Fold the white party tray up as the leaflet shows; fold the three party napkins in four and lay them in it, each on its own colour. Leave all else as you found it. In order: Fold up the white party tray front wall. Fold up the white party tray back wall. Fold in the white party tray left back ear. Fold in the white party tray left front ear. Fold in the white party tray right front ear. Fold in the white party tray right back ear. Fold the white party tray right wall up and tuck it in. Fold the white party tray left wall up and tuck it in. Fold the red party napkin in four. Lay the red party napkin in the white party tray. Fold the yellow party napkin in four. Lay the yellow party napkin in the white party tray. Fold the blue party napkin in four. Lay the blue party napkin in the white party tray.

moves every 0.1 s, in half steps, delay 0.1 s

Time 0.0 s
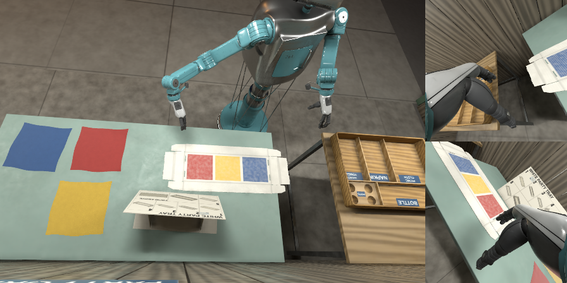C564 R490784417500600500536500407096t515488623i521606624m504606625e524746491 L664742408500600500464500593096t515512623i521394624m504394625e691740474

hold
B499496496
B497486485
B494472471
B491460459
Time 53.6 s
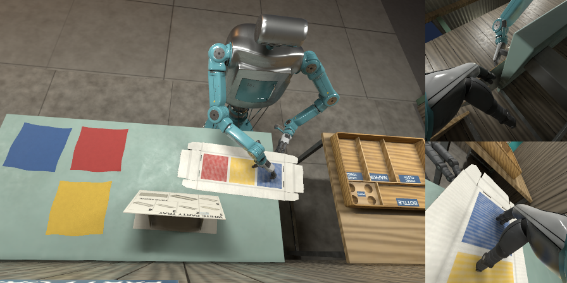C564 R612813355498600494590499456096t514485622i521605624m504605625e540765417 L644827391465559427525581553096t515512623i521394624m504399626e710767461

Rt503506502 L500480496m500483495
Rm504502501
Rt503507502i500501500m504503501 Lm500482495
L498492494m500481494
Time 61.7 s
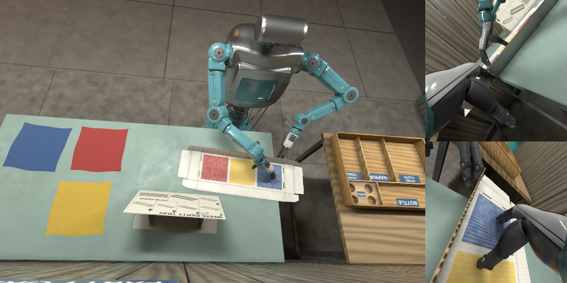C564 R612815354499600492590497456096t515489622i521606624m505605625e539764416 L644814389491598480542522588096t515512623i521394624m505395626e720745449

Rm502489502 L496490480520502490500m499489496
L496492480520500490500m499488496
L496492478520500492500m499487496
Rt503504501 L498492478520502492500m499486496
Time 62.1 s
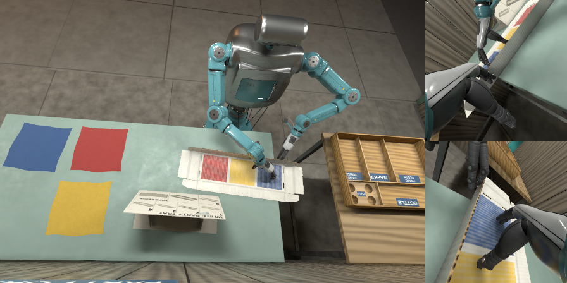C564 R612815354499600492590497456096t515489622i521606624m505605625e539764416 L643811387497600493543508590096t515512623i521394624m504397625e718742443

Rt504504501 L498492476520502490500m499486496
Rm502490502 L498494476520500490500m500485496e482484458
L498496476518500492500e480484460
L498496478516500494500m500485496
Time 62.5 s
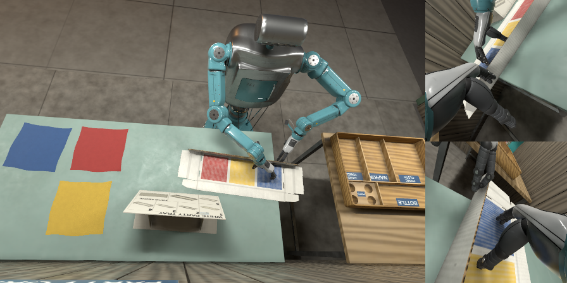C564 R612815354499600492590497456096t515488622i521606624m504605625e539764416 L643809385503600506543493590096t515512623i521394624m504396625e715739436

L498496482512502494500
Rm503491503 Lm499485496
Rt505504501 Lm499485496
L500502490502500500500m500484496
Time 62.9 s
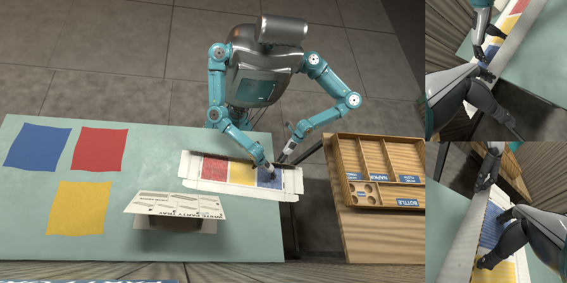C564 R612815354499600493590498456096t515489622i521606624m504605625e539764416 L643808384507599514543485589096t515512623i521394624m504395625e713737432

Rm503491502
hold
Rm503492502 L498502488
hold
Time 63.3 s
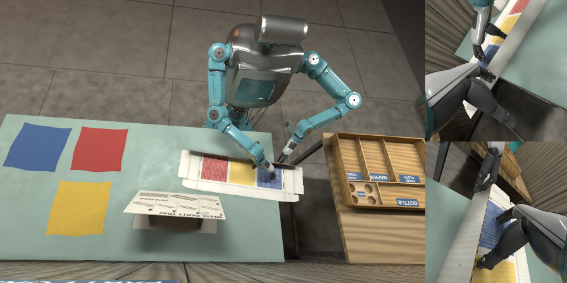C564 R612815354499600493590498456096t515489622i521606624m504605625e539764416 L643808384507599514543484589096t515512623i521394624m504393626e713737432

Lm500487495
hold
Rm503493502
hold
hold
hold
hold
Rm502493502
Rm502494502
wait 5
L500502494498500502500
Rm503495502 L500504498494500504500
L500506504492500504500
